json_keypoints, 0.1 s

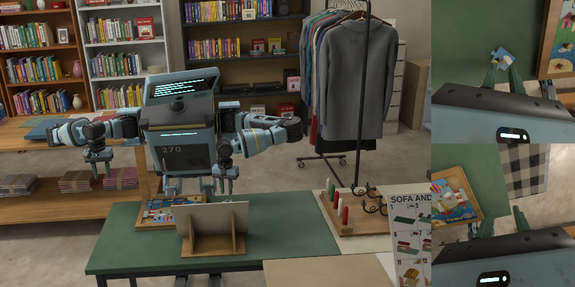R 418 -311 211, -1 0 -100, 2 -100 0, 42. L 358 211 71, 0 0 -100, -32 -95 0, 26. Base. Camera 1976 233 962, -93 -3 -38, -1 100 -6
{"right": {"points": [418.8, -310.1, 331.1, 417.1, -279.7, 211.0, 418.5, -341.4, 211.2]}, "left": {"points": [357.5, 211.7, 191.2, 350.5, 189.6, 71.3, 365.3, 232.8, 71.2]}, "base": [0.0, 0.0, 0.000]}

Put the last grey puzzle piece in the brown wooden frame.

{"left": {"points": [357.4, 211.7, 182.2, 350.5, 189.6, 62.3, 365.2, 232.8, 62.2]}, "base": [-0.1, 0.2, 0.000]}
